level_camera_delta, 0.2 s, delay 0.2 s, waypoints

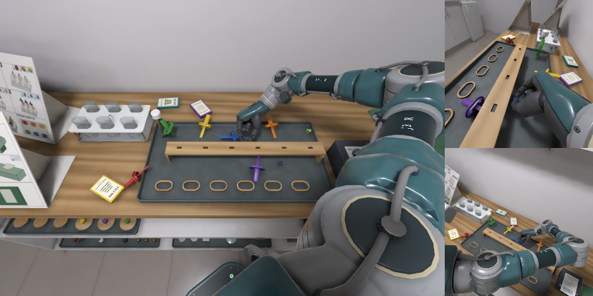R 82 546 426, -6 88 -47, -100 -2 9, 3, tips 16 34 125, 16 59 126, 6 44 67, -10 41 60, -22 41 54. Base. Head -34 54. Camera 1481, 0 82 58, 100 0 0

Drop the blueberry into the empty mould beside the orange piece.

R500497502500500500497t500505499i501495499m500500499r500499499l501499500 B500501500
